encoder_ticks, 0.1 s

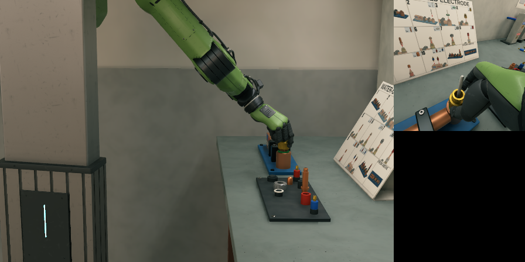R joints -15 44 88 -82 143, 313 -573 92, 34 -25 -91, -59 -81 0, 18, tips 16 24 124, 15 68 125, 6 45 63, -10 43 55. Torso joints 914. Base. Camera -1669 -724 560, 95 20 -22, 21 -98 1
1872,2546,3053,1115,3680,18,16,24,124,15,68,125,6,45,63,-10,43,55,914,0,0,2048

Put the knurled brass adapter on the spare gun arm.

2031,2487,2929,931,3792,3,16,40,120,17,54,121,6,45,63,-10,43,55,914,0,0,2048
